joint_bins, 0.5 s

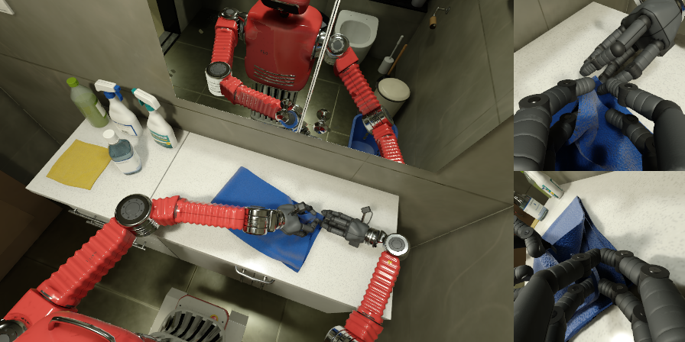R joints 62 49 -26 55 -62 90 -122, 643 -376 44, 25 89 -37, 61 -45 -66, 0, tips 18 -3 147, 18 6 147, -18 3 147, -18 -9 150. L joints 98 -10 -87 69 -120 42 -55, 604 -324 84, 46 -69 -56, -83 -56 1, 9, tips 18 13 147, 18 -12 147, -18 -14 146, -18 14 146. Torso joints 313. Camera 257 -206 922, 48 11 -87, 32 -95 5

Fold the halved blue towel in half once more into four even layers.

128 128 128 127 128 128 127 0 128 128 128 128 128 128 128 128 128 128 128 128 128 128 128 128 128 128 128 0 128 124 128 128 132 128 128 132 128 128 124 128 128
